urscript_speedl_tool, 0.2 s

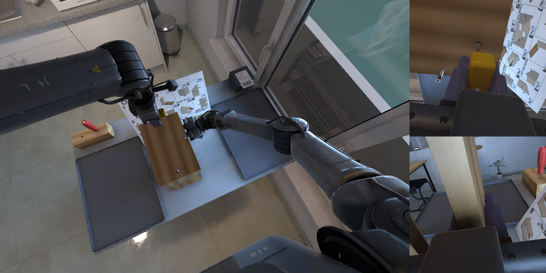R -150 744 258, -92 0 -39, -39 0 92, 20. L -167 543 251, 0 100 -1, -31 0 95, 26. Base. Camera 964, 0 94 33, 100 0 0

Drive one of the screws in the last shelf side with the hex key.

speedl(in_tool([0.000, 0.000, 0.000, 0.00, 0.00, 0.00]), a=5) # right
rq_move(255) # right
speedl(in_tool([0.001, 0.001, 0.000, -0.02, 0.00, 1.50]), a=5) # left
rq_move(255) # left
set_base([0.000, 0.000, 0.00])
